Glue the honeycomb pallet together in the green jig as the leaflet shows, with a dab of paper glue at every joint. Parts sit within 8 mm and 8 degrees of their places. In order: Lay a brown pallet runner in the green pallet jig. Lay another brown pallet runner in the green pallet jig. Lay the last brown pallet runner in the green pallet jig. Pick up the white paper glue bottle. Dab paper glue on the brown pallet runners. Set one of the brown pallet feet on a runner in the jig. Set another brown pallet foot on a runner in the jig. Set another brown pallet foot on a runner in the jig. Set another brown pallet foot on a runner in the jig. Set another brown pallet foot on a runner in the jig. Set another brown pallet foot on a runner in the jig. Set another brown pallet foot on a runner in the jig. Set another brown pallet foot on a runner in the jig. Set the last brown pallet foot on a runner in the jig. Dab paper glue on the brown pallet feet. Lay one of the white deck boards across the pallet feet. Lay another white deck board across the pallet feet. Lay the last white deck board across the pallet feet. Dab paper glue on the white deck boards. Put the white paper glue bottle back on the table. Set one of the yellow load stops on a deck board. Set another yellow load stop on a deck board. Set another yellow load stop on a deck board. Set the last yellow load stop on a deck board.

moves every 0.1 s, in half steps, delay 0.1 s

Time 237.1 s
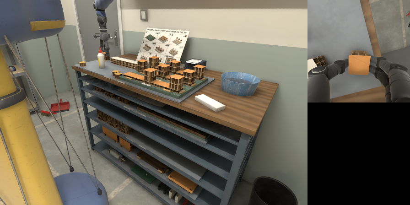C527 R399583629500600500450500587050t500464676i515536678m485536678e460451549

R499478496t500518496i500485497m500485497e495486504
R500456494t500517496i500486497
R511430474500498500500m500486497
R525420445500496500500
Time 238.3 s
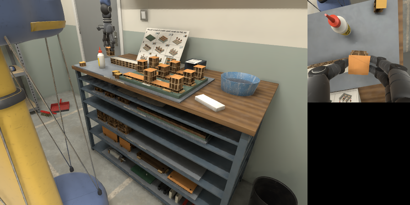C527 R420564590500600501441499581051t500463676i515536678m485536678e500435530

R558498382497490499500e582498431
R558496382497490499500e578496430
R557498383496490500500e577500424
R556492387498490501500e575494418
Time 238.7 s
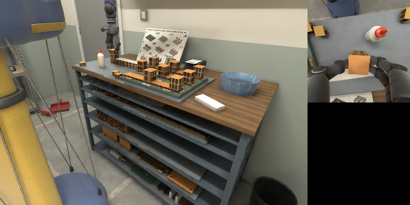C527 R433564566500600501435499576051t500463676i515536678m485536678e517434516

R557500385497490499500e574504415
R558492386497490499500e570494412
R555498385497490499500e570498405
R554496386498490501500
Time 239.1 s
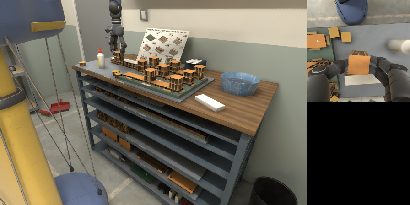C527 R445563543500600501430499571051t500463676i515536678m485536678e533432498

R557496385497490499500
R556496387497492499500
R554500388497492499500e555506383
R548506399500492500500e547510386
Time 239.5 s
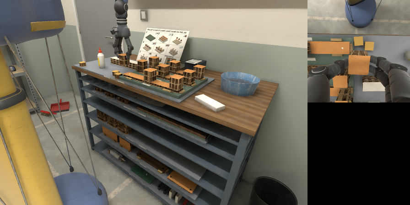C527 R458563519500600501425499566051t500463676i515536678m485536678e546433476

R529518437500494500500
R511530474
R499526496
R496512501
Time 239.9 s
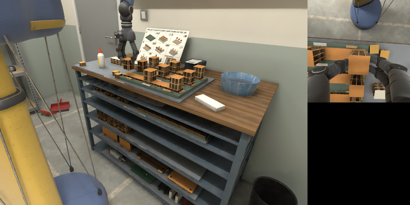C527 R465567505499600501422499563051t500463676i515536678m485536678e553436461

hold
hold
hold
hold
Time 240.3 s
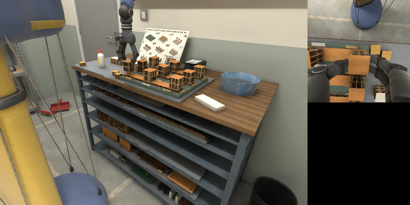C527 R465569506500600500423500563051t500463676i515536678m485536678e552437462

R499510496
R499524496
R499526496
R497516499
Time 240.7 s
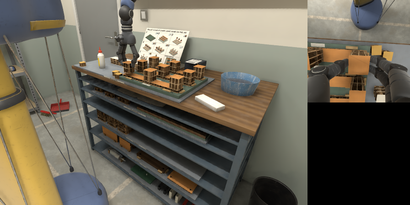C527 R465571505500600500423500563051t500463676i515536678m485536678e552439462

R497508497
hold
hold
hold
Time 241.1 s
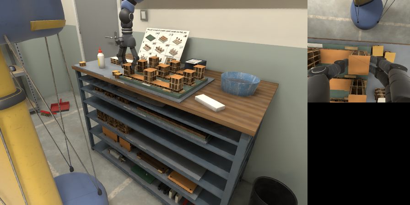C527 R465574505500600500423500563051t500463676i515536678m485536678e552441462

Rt500508498i500493499m500493499
Rt500499500i500499500m500499500
R497498499t500498500i500502500m500502500
Rt500498500i500503500m500503500
Rt500497500i500504500m500504500
Rt500492500i500507500m500507500
hold
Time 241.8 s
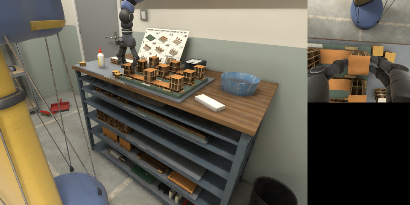C527 R465574505500600500423500563058t500459676i515540678m485540678e552441462

Rm500505500
hold
hold
R497488499i500501500
R497472499
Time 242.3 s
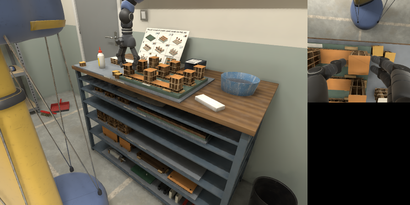C527 R465574505500600500423500563070t500453676i515545678m485545678e552441462

R491448504504494499500
R479422513513484499500e506462478
R465424531527470502500e511470468
R448454547541456505500e518502448
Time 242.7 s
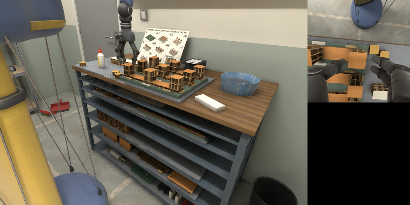C527 R464564506500600504419497559070t500453676i515545678m485545678e553436460

R439480557550448506500
R443496553549450504500
R454502546543458505500
R455506544541460505500
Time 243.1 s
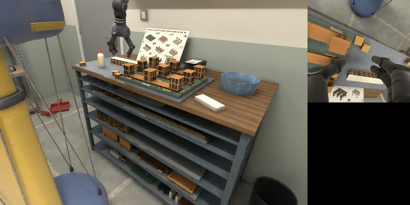C527 R453558518491594532405482526070t500453676i515545678m485546678e556439452

R456506541541460505500
R458508540541462505500e512550405
R461508542539462506500
R461510543539462506500
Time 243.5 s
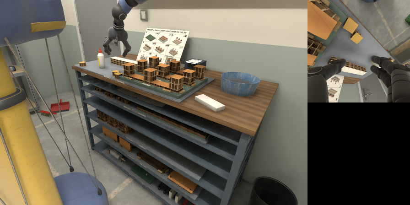C527 R444560527477583551403477494070t500453676i515545678m485546678e558450438

R457512549543458506500
R451514556550452506500
R449516561554448506500
R443522568559442509500e485556534
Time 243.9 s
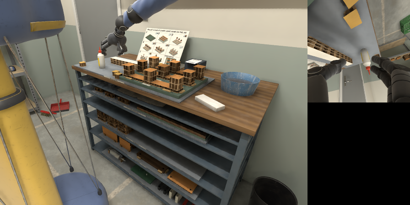C527 R434562537458567561411481459070t500453676i515545678m485546678e558459433

R442526566557444508500e479554560
R454528551541462505500
R469524530
R482516509507496501500
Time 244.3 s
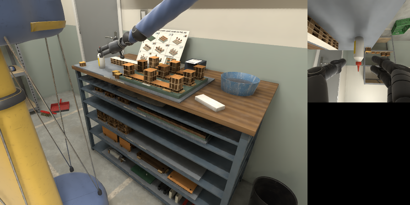C527 R423567551433543561432499426070t500453676i515545678m485546678e554469444

R492504501
hold
hold
hold
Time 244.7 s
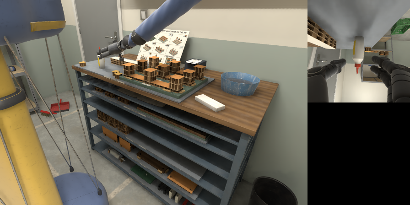C527 R421569552431541560434500425070t500453676i515545678m485546678e553472446

hold
R496500500
hold
hold
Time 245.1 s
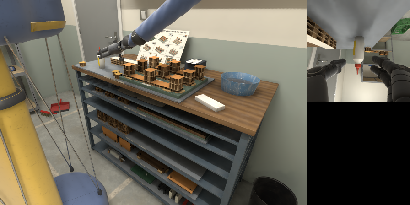C527 R421569552432541560434500425070t500453676i515545678m485546678e553472447

R498500501
R490508506
R480516514
R469528525
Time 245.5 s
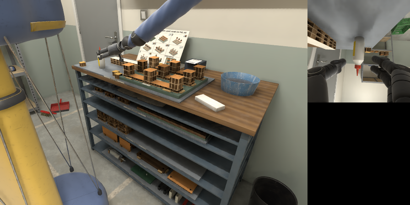C527 R419571553431541560434500425070t500453676i515545678m485546678e552473448

R460534535
R456532537e473532556
R459524532
R469516525
